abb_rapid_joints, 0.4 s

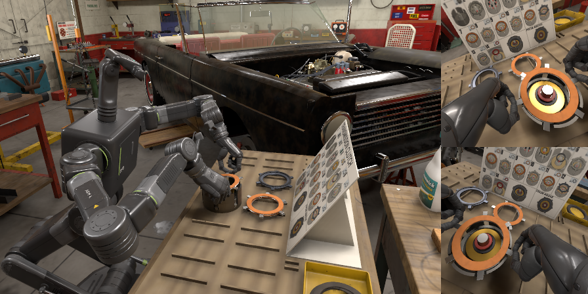R joints 96 54 -70 129 -110 84 -90, 462 -132 78, -10 36 -93, 97 -15 -16, 0, tips 14 41 106, 19 52 107, 7 44 68, -10 41 61, -21 40 55. L joints 105 37 -82 116 74 -72 80, 486 26 78, -20 -31 -93, -98 15 16, 0, tips 17 -42 106, 19 -50 107, 7 -43 69, -10 -41 61, -21 -41 55. Torso joints 149. Base. Camera 589 -1014 642, -11 91 -40, 99 11 -3
T_ROB_R: MoveAbsJ [95.9,54.0,-70.0,128.9,-110.0,83.5,-89.8], vmax, fine, tool0;
T_ROB_R: g_MoveTo 0.0;
T_ROB_R: Set_thumb [14.3,41.4,105.9];
T_ROB_R: Set_index [19.1,52.1,107.2];
T_ROB_R: Set_middle [6.5,43.6,68.1];
T_ROB_R: Set_ring [-9.7,41.1,60.6];
T_ROB_R: Set_little [-21.3,40.3,55.4];
T_ROB_L: MoveAbsJ [104.8,37.5,-81.9,115.7,73.9,-72.4,79.9], vmax, fine, tool0;
T_ROB_L: g_MoveTo 0.0;
T_ROB_L: Set_thumb [16.7,-42.0,106.1];
T_ROB_L: Set_index [19.4,-50.3,107.2];
T_ROB_L: Set_middle [6.6,-43.4,68.5];
T_ROB_L: Set_ring [-9.8,-40.9,60.6];
T_ROB_L: Set_little [-21.0,-40.6,54.7];
Set_torso [149.0];
Set_base [0.0,0.0,0.0];

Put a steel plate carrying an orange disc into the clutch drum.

T_ROB_R: MoveAbsJ [94.6,53.9,-70.7,129.2,-111.8,82.6,-89.4], vmax, fine, tool0;
T_ROB_R: Set_thumb [17.5,42.2,105.4];
T_ROB_R: Set_index [18.8,51.9,107.1];
T_ROB_R: Set_middle [6.4,43.6,68.7];
T_ROB_R: Set_ring [-9.8,40.4,61.3];
T_ROB_R: Set_little [-21.4,40.2,56.0];
T_ROB_L: MoveAbsJ [103.7,37.5,-82.5,116.1,72.4,-71.7,80.2], vmax, fine, tool0;
T_ROB_L: Set_thumb [17.4,-43.3,105.4];
T_ROB_L: Set_index [19.7,-48.8,106.5];
T_ROB_L: Set_middle [6.6,-43.4,68.4];
T_ROB_L: Set_ring [-9.8,-40.9,60.5];
T_ROB_L: Set_little [-20.9,-40.7,54.6];
Set_base [0.0,-0.1,0.0];
